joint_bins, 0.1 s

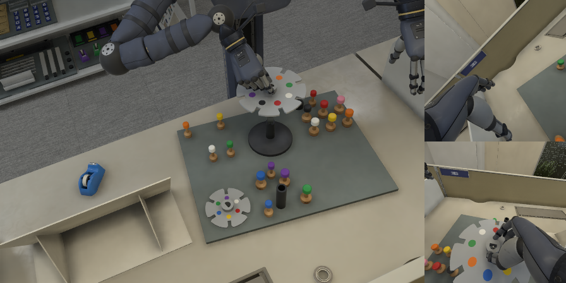R joints 61 47 -65 138 40 -80 99, 445 -58 246, 6 50 -87, 99 -11 1, 15, tips 15 26 124, 15 69 125, 7 45 62, -10 43 56, -22 42 50. L joints 61 46 -39 109 51 -97 41, 570 250 302, 0 0 -100, -100 0 0, 96, tips 15 12 123, 21 -106 124, 4 -106 125, -13 -107 122, -28 -104 102. Torso joints 681. Camera 1249 -313 1045, -63 6 -77, 21 97 -10

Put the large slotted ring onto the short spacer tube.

126 128 127 127 125 130 128 0 128 128 128 128 128 128 128 128 128 128 128 128 128 128 128 128 128 128 128 128 128 128 255 128 128 128 128 128 128 128 128 128 128 128 128 128 128 128 128
